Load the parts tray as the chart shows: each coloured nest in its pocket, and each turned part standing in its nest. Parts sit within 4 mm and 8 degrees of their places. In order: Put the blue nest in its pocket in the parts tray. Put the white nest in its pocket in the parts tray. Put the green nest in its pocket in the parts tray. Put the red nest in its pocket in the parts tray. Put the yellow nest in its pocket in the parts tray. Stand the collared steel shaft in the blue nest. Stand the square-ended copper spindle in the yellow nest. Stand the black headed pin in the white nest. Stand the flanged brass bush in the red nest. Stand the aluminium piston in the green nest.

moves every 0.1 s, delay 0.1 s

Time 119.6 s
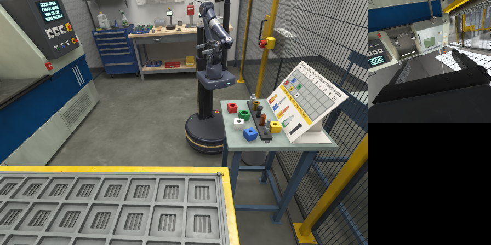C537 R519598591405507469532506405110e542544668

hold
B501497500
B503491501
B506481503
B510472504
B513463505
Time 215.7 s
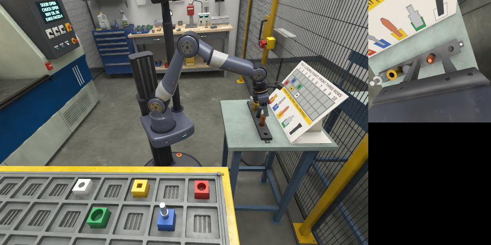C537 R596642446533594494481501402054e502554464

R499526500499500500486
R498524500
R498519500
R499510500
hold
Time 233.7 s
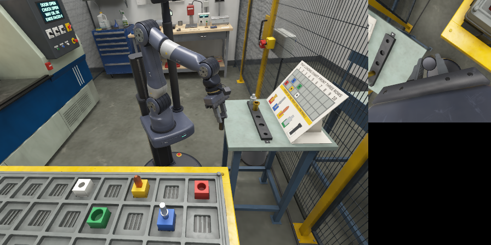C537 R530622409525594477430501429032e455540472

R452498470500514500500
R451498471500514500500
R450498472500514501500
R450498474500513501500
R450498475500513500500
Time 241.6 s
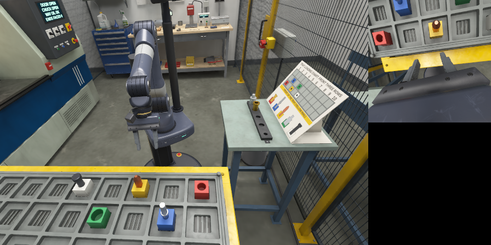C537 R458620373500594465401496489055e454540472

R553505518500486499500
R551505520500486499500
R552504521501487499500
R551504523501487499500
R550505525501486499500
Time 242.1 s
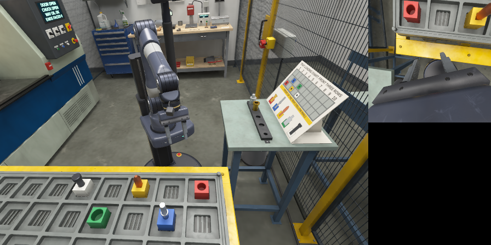C537 R489623386510594468407497462055e452540476

R549505527500486499500
R549505528500486499500
R547505528501486499500
R547505530501486499500
R546505531501487499500
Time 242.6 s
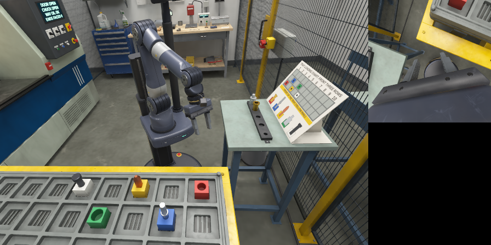C537 R515626402518594472421497439055e453540474

R545505533501486499500
R543505535501486499500
R542505536501486499500
R542505537501486499500
R541505538500487499500
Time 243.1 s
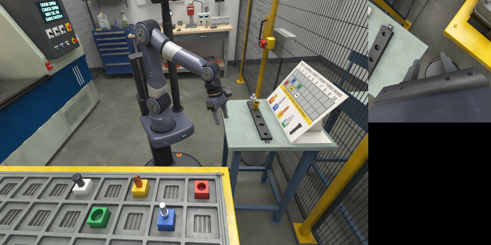C537 R539629421525594478439498421055e459540471

R540505538500487499500
R540505538501486499500
R540505538501486499500
R541505539501487499500
R540505539501487499500
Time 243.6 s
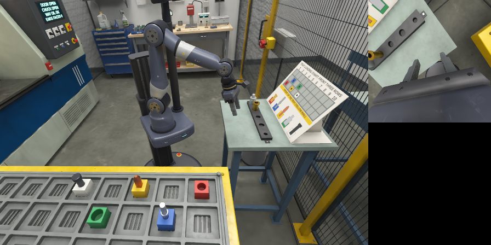C537 R558632441530594485459498409055e468541469

R539505538501487499500
R540505538501485499500
R539506538501484499500
R535506535501483499500
R530506530501482499500
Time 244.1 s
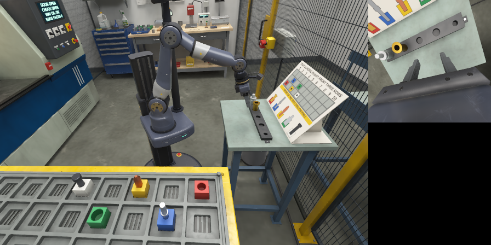C537 R581635465533594495488499401055e487546472

R527506526501486499500
R526507526501490499500
R526511526
R525514524
R517515517
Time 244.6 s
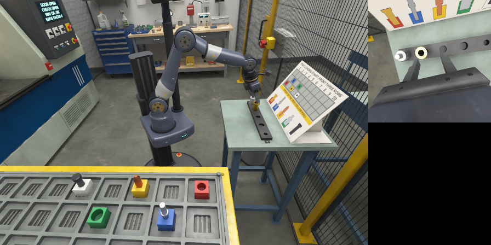C537 R596640480534594502507500400055e501553476

R509514510
R503508503500499499500
R500502501
R499500500500500500500
hold
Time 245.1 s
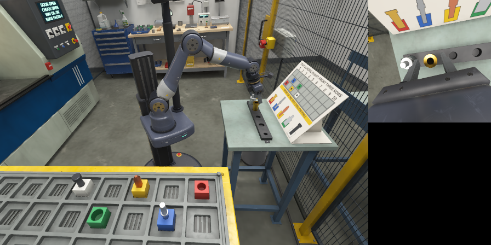C537 R600645484535594503508500400055e504555477

hold
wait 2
R498499499
R498498498
hold
hold
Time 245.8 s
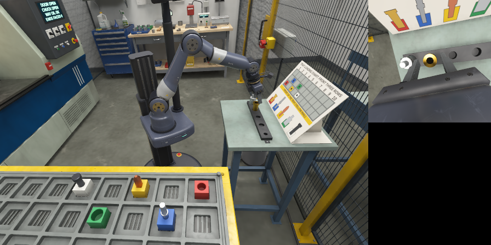C537 R599644484534594503507500400055e504555477

hold
R497508501
R496517501
R497521501
R498519500
R499511500
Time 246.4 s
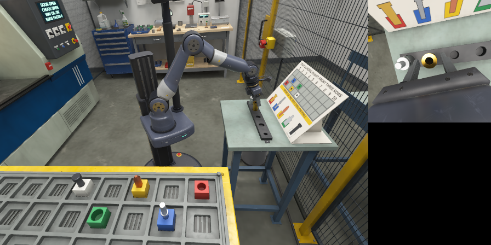C537 R599652484534594503507500400055e506557477

hold
hold
R499499500500500500460
R499499500500500500460
R499499499500500500460
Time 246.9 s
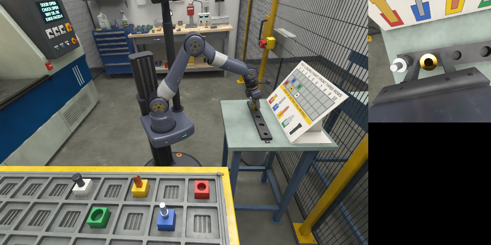C537 R599654484534594503507500400049e507557477

R499499499500500500460
hold
hold
R499490500
R499479500
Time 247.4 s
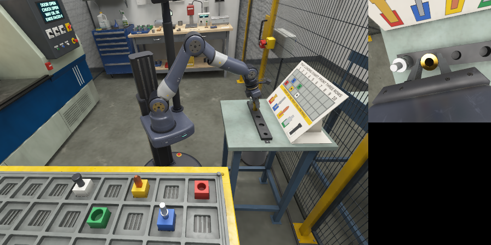C537 R599653484534594503507500400040e507557477

R499465499
R496456495
R489456484
R481461474500501499500
R477473468500505500500
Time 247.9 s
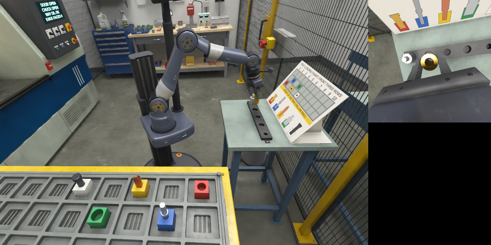C537 R594632478535594502507500400040e495550474

R475482465500510500500
R474489461500514500500
R471492458500516500500
R469494456500515500500
R469496456500513500500
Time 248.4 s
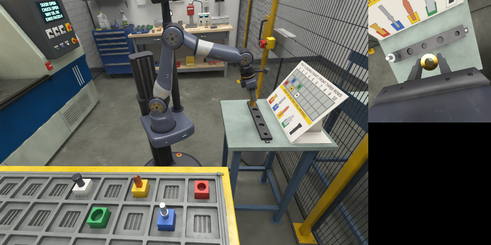C537 R582626458534594495485501401040e484545470

R468497454500513501500
R467498454500512501500
R467497455500512500500
R467497454500512500500
R468498455500512500500
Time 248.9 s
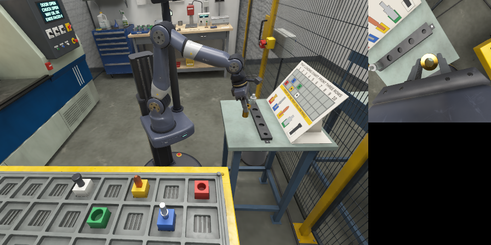C537 R565625433532594488462501407040e473542467

R468498455500512500500
R467497454499512501500
R466497454499512501500
R467497454500512500500
R468498455500512500500
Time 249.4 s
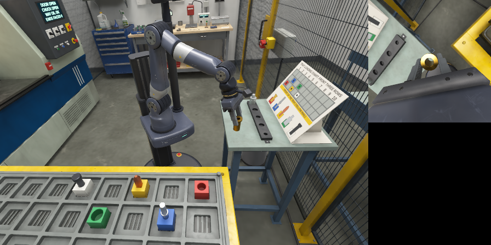C537 R548625407528594481442501418040e468542464

R468498455500512500500
R467498455500512500500
R467497454499512500500
R468498454499512501500
R467498454500513501500
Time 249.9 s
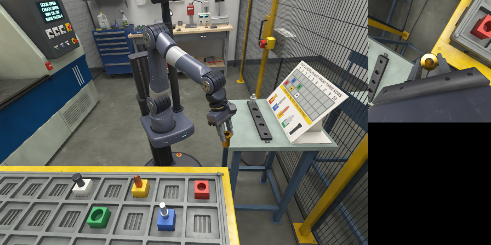C537 R529624379522594475424501436040e467543456

R467498456500513500500
R470498459499515500500
R472499463500517500500
R475500466500515500500
R476500468500511500500
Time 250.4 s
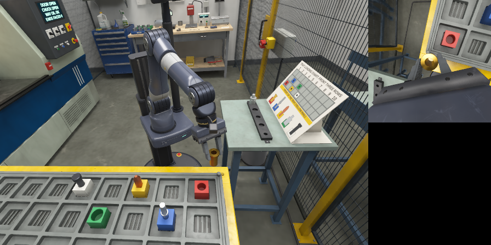C537 R514624357515594471409502459040e468546445

R476501468499506500500
R477503469
R482505476
R488506485
R494504494
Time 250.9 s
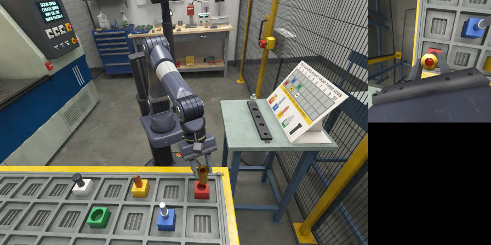C537 R504626343513594470407501464040e468550435

R498500499
hold
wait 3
R500498502
hold
hold
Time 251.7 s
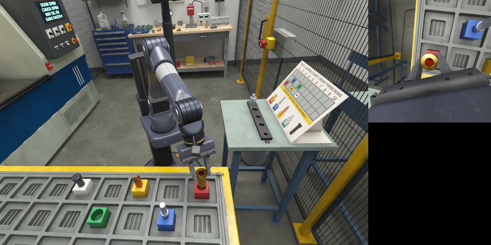C537 R504627342513594469407501464040e468550435

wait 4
R499505502499500501500
R498510503
R498511503499500501500
R498510502
R499510502
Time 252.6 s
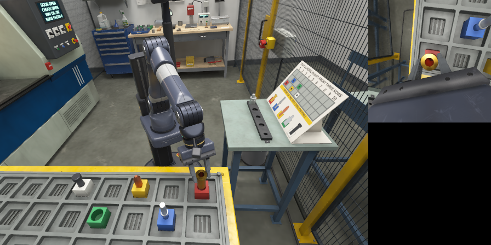C537 R504630343512594468407499464040e468550435

R499510501
R499511501
R499512501
R499512502
R500511501
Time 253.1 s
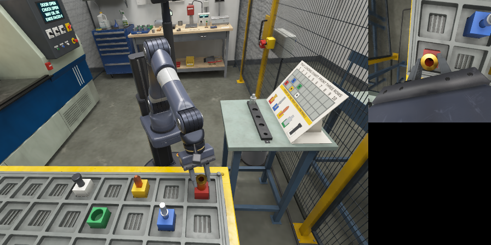C537 R504637343512594468407499464040e469551433

R500506501
hold
hold
R499501501500501500513
hold
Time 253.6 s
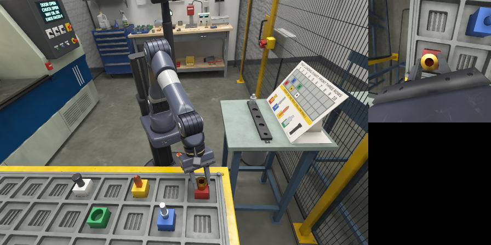C537 R504640343512594468407499464040e469551432

hold
hold
hold
hold
R499490500
R499478500
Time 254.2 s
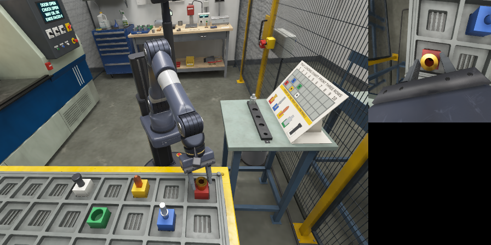C537 R504639343511594468406499465053e469551433

R500466501
R503460505
R512465520500499500500
R522476535500498500513
R526488540500492500500
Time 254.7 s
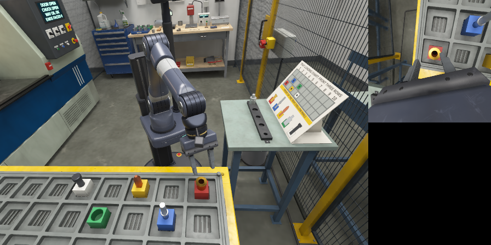C537 R507623349512594468407499464053e468548440

R526496540500485500500
R527501542501484499500
R529502546501485499500
R530503547500486500500
R530504547500487500500
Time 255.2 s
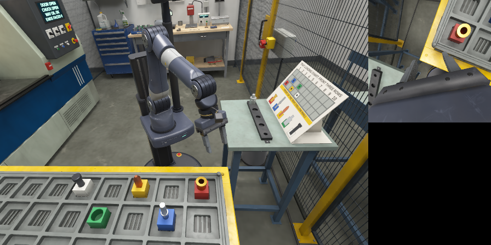C537 R522622373520594472419499442066e466543454

R530505547501488499500
R529505547501488499500
R530504547500488499500
R529505547500488499500
R530505548501487500500
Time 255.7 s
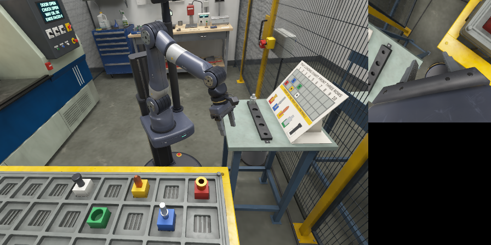C537 R538625399526594476435499424066e464541463

R529505546501488500500
R529505546501488499500
R530505547501488499500
R530505547500488500500
R530505547500488500500
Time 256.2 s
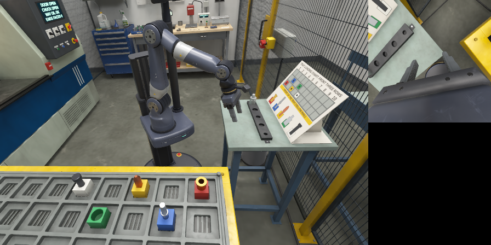C537 R554628425531594483453500412066e466541467

R529505547501488499500
R529505547501487499500
R530505547501487499500
R529505547501488499500
R529505546500488499500
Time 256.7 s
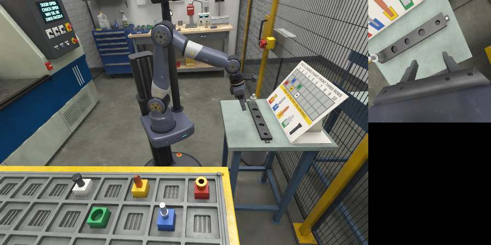C537 R571631455534594492478500403066e476543470

R529505547500488500500
R529505546501487500500
R528505546501486499500
R526505542501484499500
R522505537501483499500
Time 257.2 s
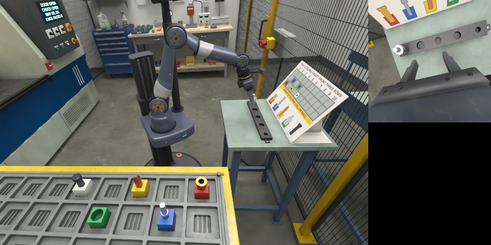C537 R585634478535594500500500400066e487546474

R520505533501485499500
R519505531500490499500
R520506533500495499500
R519508532
R515509525
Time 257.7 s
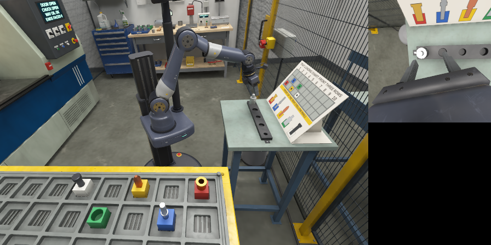C537 R596637497535593507520500402066e498552480

R509509515
R504505506
hold
hold
hold
hold
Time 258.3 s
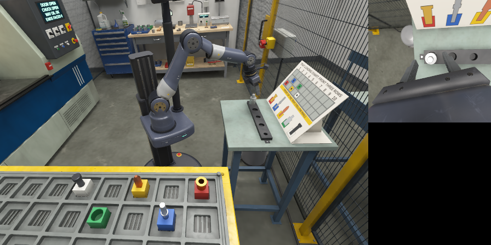C537 R600640503536593507520500402066e503555483

hold
R498500499
hold
R499499499
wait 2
R499507500
R499515501
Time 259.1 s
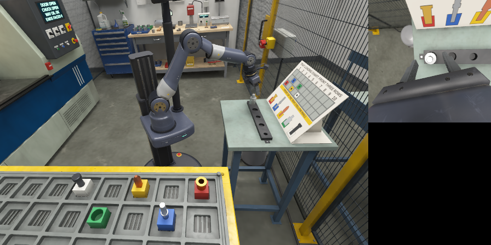C537 R600641503536593507520500402066e503555483

R499521501
R499523500500500500487
R499521500
R499516500
R498508500
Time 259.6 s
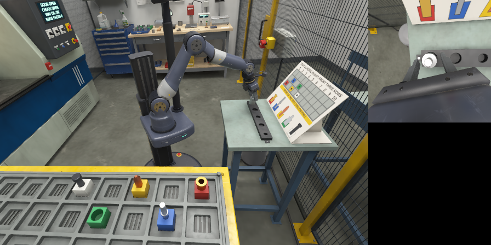C537 R600652503535593507520500402053e507558484

hold
R499500499
R500500499500500500460
R499499500500500500460
R499499500500500500460
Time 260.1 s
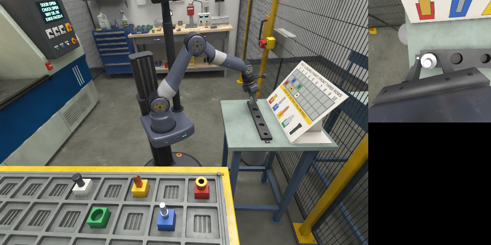C537 R600654503536593507520500402038e508559484

R499499499500500500462
hold
hold
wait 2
R499490500
R499479500
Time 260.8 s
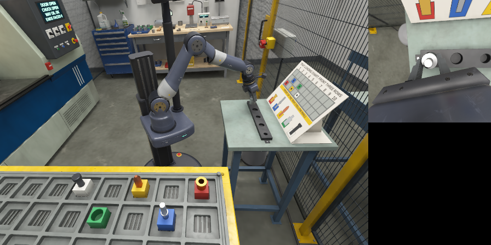C537 R600654503535593507520500402037e508559484

R499466499
R496457496
R488454486
R481459475
R476470469500505500500
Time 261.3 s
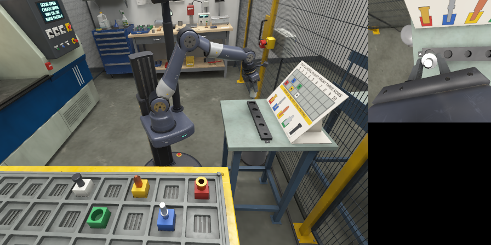C537 R596634499536593507520500402037e500553482

R474480466500511500500
R471487462500515500500
R468490458500516500500
R466492457500515501500
R466494457500514501500
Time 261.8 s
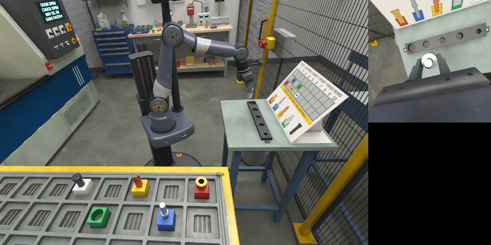C537 R580625476536593498494501400037e480544474

R465495456500513500500
R465495456500512500500
R465495456500512500500
R466496457499512500500
R464495455499513500500
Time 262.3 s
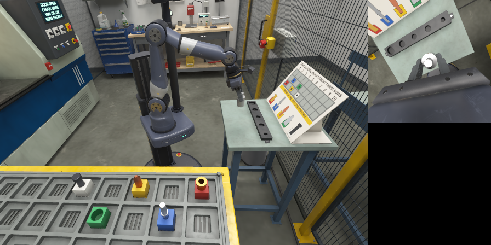C537 R563623454535593491473501404037e467541471

R464495456500513501500
R464495456500513501500
R465496457500512500500
R463495456500512500500
R462496458500512500500
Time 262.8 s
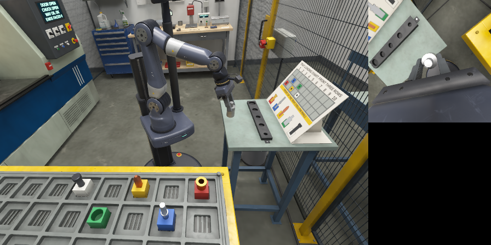C537 R543621427532593483449502414037e454540473

R461496459499513500500
R460495458499513501500
R461495459500512501500
R460496460500512500500
R459496462499512500500
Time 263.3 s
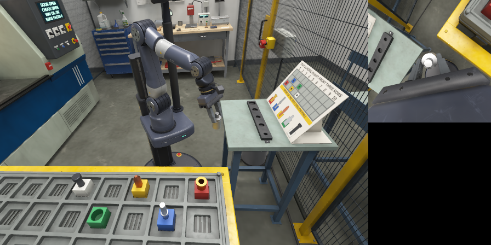C537 R522619405527593477431502428037e451540476

R457496462499513500500
R457496462500513501500
R457496462500513501500
R456496463500513500500
R455496465500513500500
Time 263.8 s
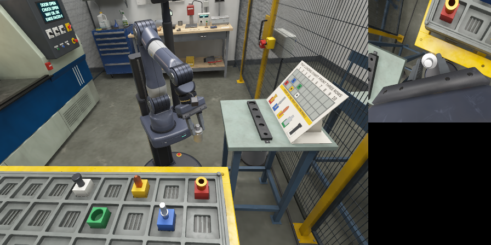C537 R502617386521594471417502444037e453540474

R455496465500513501500
R455496466499513501500
R453497466499512500500
R453497467500512500500
R453497467500513501500
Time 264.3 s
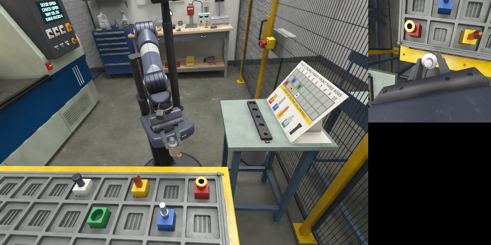C537 R478615367514594467406502465037e455540467

R454496468500513501500
R454496467500512500500
R454497468500512500500
R454497468499513501500
R454497469499513501500
